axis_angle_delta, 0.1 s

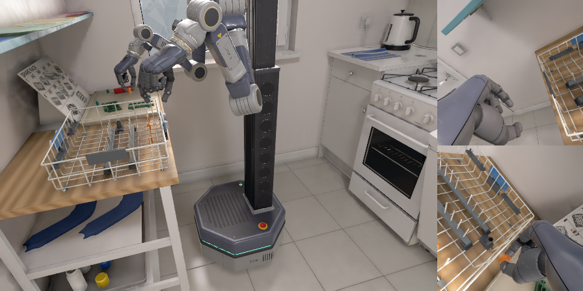R 452 -77 988, 0 0 -100, 93 36 0, 1, tips 15 36 125, 16 60 126, 7 44 68, -10 41 61, -22 41 55. L 344 421 1097, 17 0 -98, -95 -26 -17, 17, tips 15 -24 124, 15 -69 125, 6 -43 75, -10 -41 66, -21 -40 59. Base. Camera 339 1112 1328, -19 -85 -50, -97 25 -6

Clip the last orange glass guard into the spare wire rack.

right position: -1.1 4.9 -0.1; rotation: -0.01 0.01 1.00 4.0; gripper: 0.0; thumb: 0.1 0.5 -0.2; index: 0.1 -0.6 -0.2; middle: 0.0 0.0 0.0; ring: 0.0 0.0 0.0; little: 0.0 0.0 0.0
left position: 0.0 0.0 0.0; gripper: 1.7; thumb: 0.0 0.0 0.0; middle: 0.0 -0.1 0.1; ring: 0.0 0.0 0.0; little: 0.0 0.0 0.0
base: 0.0 0.0 0.0
